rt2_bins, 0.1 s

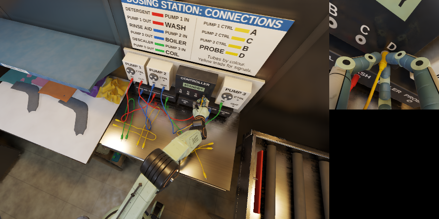R 759 -149 1082, 96 12 -24, 13 -99 2, 9, tips 0 -13 146, 10 6 145, -10 8 146. Base. Camera 199 -141 1909, 44 20 -88, 38 -93 -2

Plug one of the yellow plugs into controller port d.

0 127 126 130 127 128 127 242 128 127 128 129 128 128 127 129 129 128 128 128
